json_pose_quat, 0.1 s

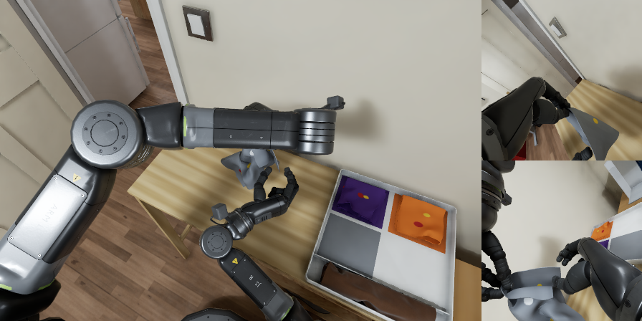R 526 -12 1062, 97 24 -3, 24 -97 5, 29, tips 15 25 124, 24 69 125, 6 69 126, -10 40 66, -21 39 59. L 553 67 1137, 11 29 -95, -35 -89 -31, 0, tips 14 -39 126, 25 -49 125, 6 -51 127, -10 -43 56, -22 -42 51. Base. Camera 182 -123 1613, 50 31 -81, 47 -88 -5
{"right": {"position": [0.526, -0.012, 1.062], "rotation": [0.066, -0.709, -0.106, -0.694], "gripper": 0.029, "thumb": [0.015, 0.025, 0.124], "index": [0.024, 0.069, 0.125], "middle": [0.006, 0.069, 0.126], "ring": [-0.010, 0.040, 0.066], "little": [-0.021, 0.039, 0.059]}, "left": {"position": [0.553, 0.067, 1.137], "rotation": [0.154, -0.971, 0.182, -0.026], "gripper": 0.000, "thumb": [0.014, -0.039, 0.126], "index": [0.025, -0.049, 0.125], "middle": [0.006, -0.051, 0.127], "ring": [-0.010, -0.043, 0.056], "little": [-0.022, -0.042, 0.051]}, "base": [0.000, 0.000, 0.000]}

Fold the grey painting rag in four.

{"right": {"position": [0.538, -0.008, 1.062], "rotation": [0.067, -0.709, -0.106, -0.694], "ring": [-0.010, 0.040, 0.067], "little": [-0.021, 0.039, 0.060]}, "left": {"rotation": [0.154, -0.971, 0.183, -0.025], "thumb": [0.016, -0.057, 0.119], "index": [0.022, -0.042, 0.123], "middle": [0.005, -0.043, 0.122], "little": [-0.021, -0.041, 0.051]}}
